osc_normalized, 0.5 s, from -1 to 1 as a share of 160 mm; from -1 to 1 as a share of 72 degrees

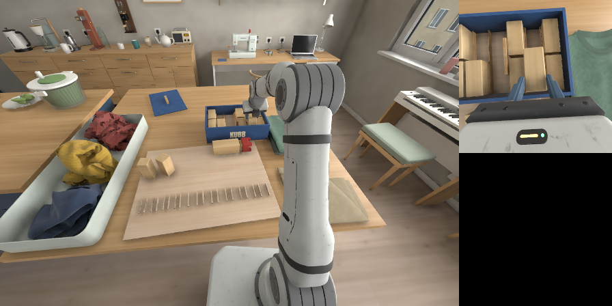R 748 72 984, 49 2 -87, 14 -99 5, 44. Base. Head 3 46. Camera 5 154 1465, 70 3 -72, 5 -100 0

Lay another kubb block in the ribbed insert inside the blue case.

[-0.019, 0.016, -0.157, -0.028, -0.006, 0.000, 0.38, 0.000, 0.000, 0.000, 0.000, 0.000]
